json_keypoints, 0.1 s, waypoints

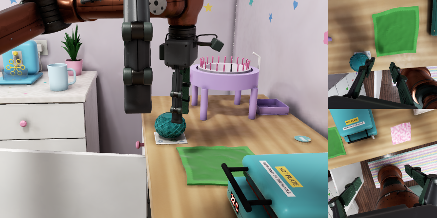R 510 26 1041, 0 0 -100, 0 -100 0, 138. L 625 443 884, 2 7 -100, -39 -92 -7, 54. Camera 504 -363 1145, 9 95 -30, 100 -9 1
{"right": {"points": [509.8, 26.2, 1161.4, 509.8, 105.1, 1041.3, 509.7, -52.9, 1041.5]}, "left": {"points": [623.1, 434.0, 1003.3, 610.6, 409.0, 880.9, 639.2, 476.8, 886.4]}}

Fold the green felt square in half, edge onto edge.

{"right": {"points": [510.3, 26.7, 1161.4, 510.3, 105.6, 1041.4, 510.2, -52.3, 1041.4]}, "left": {"points": [638.0, 294.4, 957.7, 636.8, 280.5, 835.4, 640.0, 335.2, 841.6]}}
